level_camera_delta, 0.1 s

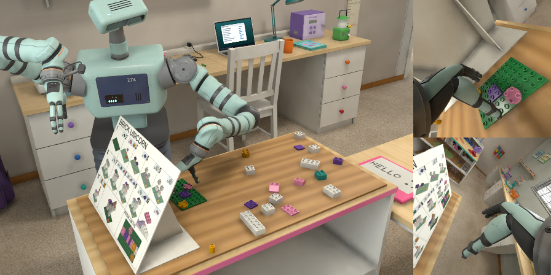R -425 465 1055, 0 100 -3, 15 -3 -99, 81, tips 13 -10 103, 18 89 104, 3 89 105. L -99 742 1137, 0 100 0, 84 0 54, 81, tips 13 8 104, 16 -87 105, 3 -84 106. Base. Camera 797, -2 45 89, 100 4 0

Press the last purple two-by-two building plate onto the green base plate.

R500500500t500500500 Lt500502499i502498500m500495499 B500500500
